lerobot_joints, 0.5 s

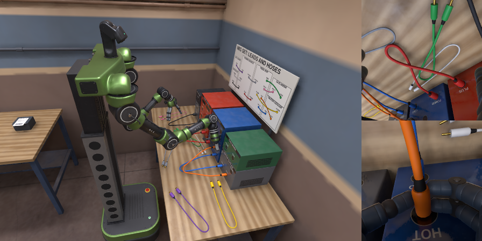R joints -22 34 68 -38 -105 -73, 662 -56 112, 18 6 -98, 0 100 7, 11, tips 0 -14 128, 12 13 129, -12 14 130. L joints 21 -10 138 4 -86 -158, 427 302 189, 18 -25 -95, 82 58 0, 126, tips 0 75 146, 12 -74 147, -12 -74 147. Torso joints 631. Base. Camera 162 -1020 1061, 19 80 -56, 98 -20 4
{"right_j1.pos": -22.2, "right_j2.pos": 33.8, "right_j3.pos": 68.2, "right_j4.pos": -38.5, "right_j5.pos": -104.7, "right_j6.pos": -73.0, "right_grip.pos": 8, "right_thumb_x.pos": 0.0, "right_thumb_y.pos": -14.0, "right_thumb_z.pos": 128.1, "right_index_x.pos": 11.5, "right_index_y.pos": 13.0, "right_index_z.pos": 129.2, "right_middle_x.pos": -11.5, "right_middle_y.pos": 14.5, "right_middle_z.pos": 130.0, "left_j1.pos": 21.2, "left_j2.pos": -9.5, "left_j3.pos": 138.4, "left_j4.pos": 4.2, "left_j5.pos": -85.6, "left_j6.pos": -158.0, "left_grip.pos": 100, "left_thumb_x.pos": 0.0, "left_thumb_y.pos": 75.4, "left_thumb_z.pos": 145.9, "left_index_x.pos": 11.5, "left_index_y.pos": -74.3, "left_index_z.pos": 146.8, "left_middle_x.pos": -11.5, "left_middle_y.pos": -74.1, "left_middle_z.pos": 146.7, "t1.pos": 631.0, "forward.pos": 0.0, "left.pos": 0.0, "turn_left.pos": 0.0}

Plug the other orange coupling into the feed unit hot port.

{"right_j1.pos": -21.9, "right_j2.pos": 35.2, "right_j3.pos": 65.8, "right_j4.pos": -38.3, "right_j5.pos": -103.9, "right_j6.pos": -72.6, "right_grip.pos": 0, "right_thumb_x.pos": 0.0, "right_thumb_y.pos": 0.3, "right_thumb_z.pos": 118.7, "right_index_x.pos": 11.5, "right_index_y.pos": 0.8, "right_index_z.pos": 121.9, "right_middle_x.pos": -11.5, "right_middle_y.pos": 2.0, "right_middle_z.pos": 124.3, "left_j1.pos": 21.1, "left_j2.pos": -9.3, "left_j3.pos": 138.1, "left_j4.pos": 4.1, "left_j5.pos": -85.5, "left_j6.pos": -157.9, "left_grip.pos": 100, "left_thumb_x.pos": 0.0, "left_thumb_y.pos": 75.3, "left_thumb_z.pos": 145.9, "left_index_x.pos": 11.5, "left_index_y.pos": -74.2, "left_index_z.pos": 146.9, "left_middle_x.pos": -11.5, "left_middle_y.pos": -74.0, "left_middle_z.pos": 146.8, "t1.pos": 631.1, "forward.pos": 0.1, "left.pos": 0.1, "turn_left.pos": 0.0}
